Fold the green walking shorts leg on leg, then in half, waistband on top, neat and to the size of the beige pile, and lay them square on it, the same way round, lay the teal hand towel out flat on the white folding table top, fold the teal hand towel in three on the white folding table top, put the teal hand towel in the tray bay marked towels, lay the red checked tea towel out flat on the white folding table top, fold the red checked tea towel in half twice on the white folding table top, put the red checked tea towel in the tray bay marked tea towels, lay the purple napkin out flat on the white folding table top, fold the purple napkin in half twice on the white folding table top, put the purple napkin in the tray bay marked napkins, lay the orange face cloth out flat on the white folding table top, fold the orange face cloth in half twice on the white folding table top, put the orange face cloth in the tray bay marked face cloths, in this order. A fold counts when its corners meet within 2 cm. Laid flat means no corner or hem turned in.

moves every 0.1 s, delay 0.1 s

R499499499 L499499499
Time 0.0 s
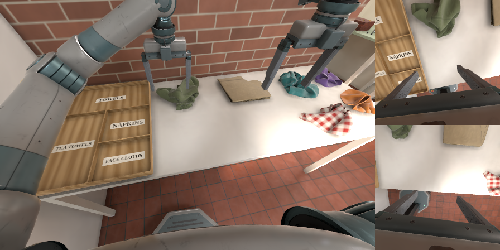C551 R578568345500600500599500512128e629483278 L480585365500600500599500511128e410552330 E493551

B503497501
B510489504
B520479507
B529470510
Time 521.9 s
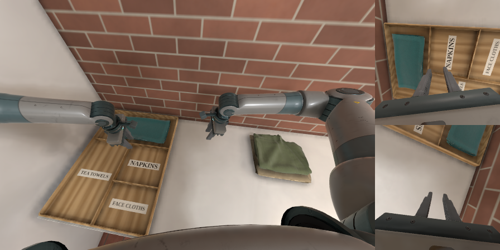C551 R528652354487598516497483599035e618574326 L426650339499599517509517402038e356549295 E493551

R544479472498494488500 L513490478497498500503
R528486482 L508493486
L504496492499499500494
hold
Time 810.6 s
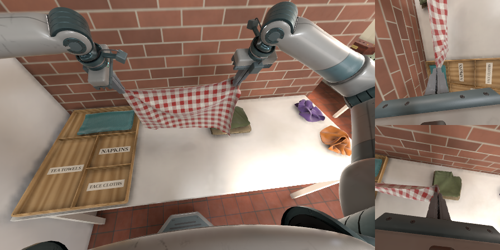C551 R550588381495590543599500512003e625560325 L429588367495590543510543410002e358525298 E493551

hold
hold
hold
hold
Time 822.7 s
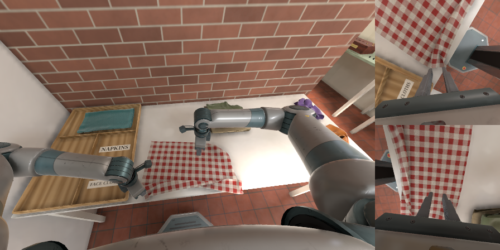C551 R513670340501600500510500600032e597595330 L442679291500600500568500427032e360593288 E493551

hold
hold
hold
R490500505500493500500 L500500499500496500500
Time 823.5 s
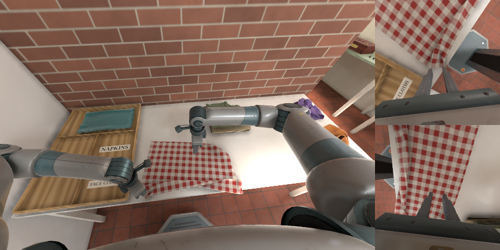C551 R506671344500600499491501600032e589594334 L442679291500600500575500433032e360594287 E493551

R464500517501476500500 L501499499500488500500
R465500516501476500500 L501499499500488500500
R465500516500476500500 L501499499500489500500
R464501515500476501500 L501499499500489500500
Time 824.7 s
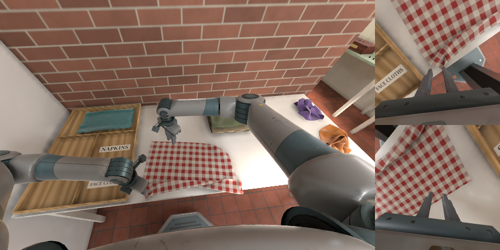C551 R473673358501600500425501567032e556591341 L442679291500600500593500464032e359598284 E493551

R463504514500476501500 L502499499500488500500
R462503514501476501500 L502499500500488500500
R462503515501476501500 L501499499500488500500
R461503514501476500500 L501499499500488500500
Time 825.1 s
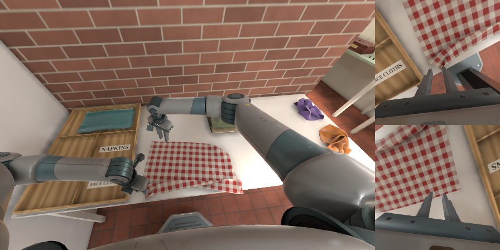C551 R459675364500600499409500542032e539590339 L443679291500600500598500478032e360599283 E493551

R460504512501476500500 L501499499500489500500
R460505510501476500500 L501499500501489500500
R461505510501477501500 L501499499501489501500
R467505508501480501500 L501499499500490501500
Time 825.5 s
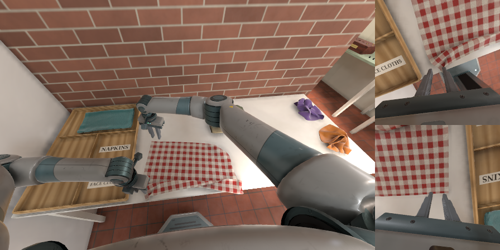C551 R448677367501600499402501520032e527589336 L443679291500600500599500489032e360600282 E493551

R474504507501484501500 L501499498500492500500
R484502504501490501500 L501499499500495500500
R492501502
R498499500501498500500
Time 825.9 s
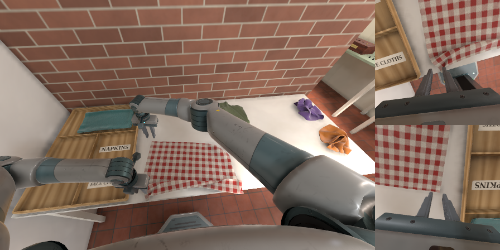C551 R440678369500600499400500504032e514589331 L443679290500600500600500497032e360601281 E493551

hold
R501499499
hold
hold
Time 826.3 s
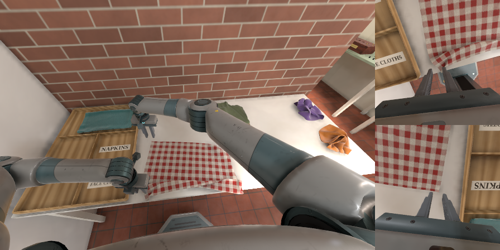C551 R439679370500600500400500503032e512589331 L443679291500600500600500497032e360601281 E493551

hold
hold
R502498499 L502498499
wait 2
R502499499 L502499500
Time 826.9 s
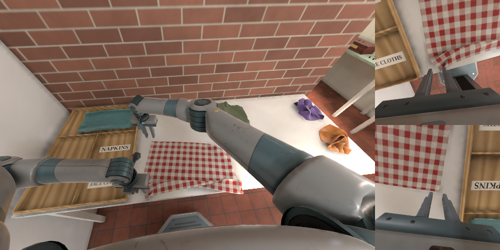C551 R439678370500600500400500503032e512589331 L443679290500600500600500497032e360601281 E493551

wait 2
L501499499
hold
R502500498 L501500498500498500503
R502502496 L502502497500494500500
R502505495 L503506496500489499494
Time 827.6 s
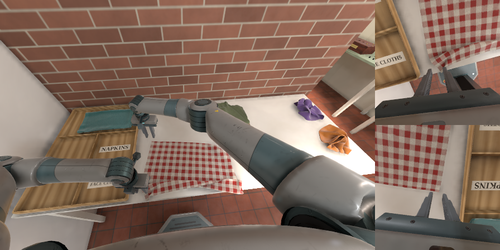C551 R440679370500600500400500503032e513589331 L443679290500600500600500499035e360602281 E493551

R502508493500501500500 L504509495500484499500
R502511493500501499504 L504512494501481499500e500510490
R501514492500502499500 L504513495501479499500e500511489
R501516493500502499497 L503515495501478499497e499512488
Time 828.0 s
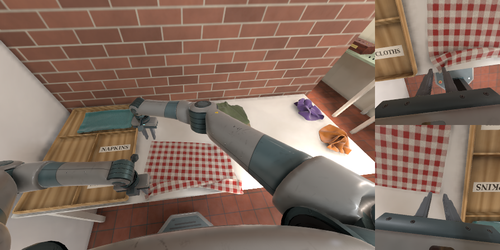C551 R440682368501600500400501504036e513591330 L444682289501600500599499515029e360604279 E493551

R501517494e490507492 L503516496501478498500
R501517496 L502517497500479498500
R501518498500501500507 L502517498500482499500
R501520498 L502519499500486499500
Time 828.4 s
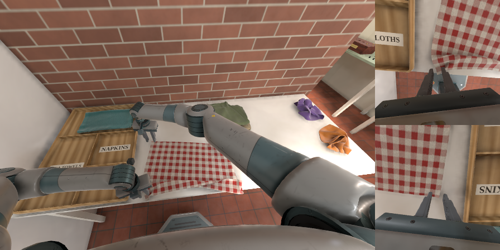C551 R440688367502600500400502505036e510593328 L444688288502600501592497540026e360609274 E493551

R501522498 L503520499
R501520499 L502520500501496500503
R502517500 L502517499
R502512500 L501512499501499500496
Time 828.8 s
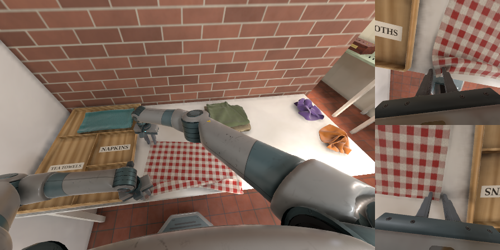C551 R440695367502600499400502506033e506597323 L445694288503600501589497546029e362612272 E493551

L501506499500500500500
hold
hold
hold
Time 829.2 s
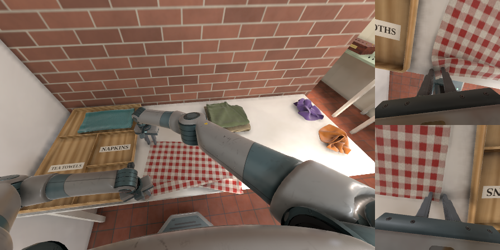C551 R439695368502600500400502506033e504597323 L445695289503600502589496546025e361613272 E493551

hold
hold
R503505499500500500495 L500503499500500500496
hold
L500503499
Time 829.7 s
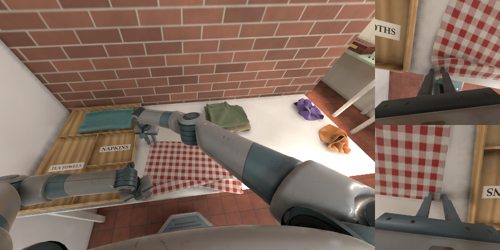C551 R440695368503600500400503506028e503597323 L445695289504600502589496546021e361613272 E493551

hold
hold
hold
hold
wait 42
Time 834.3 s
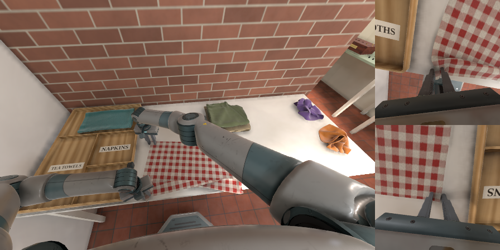C551 R440695368503600500400503506028e503597322 L445695289504600502589496546021e361613272 E493551

hold
R502505499500500501494 L500503499500500501495
hold
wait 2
R502505499500500501493 L500503499500500501494
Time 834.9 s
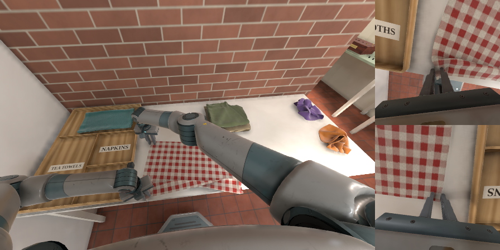C551 R440695368503600500400503506023e503597322 L445695289504600502588496546018e361613272 E493551

R501505499
L501504499
hold
R502505499500500501493 L501504499499500501495
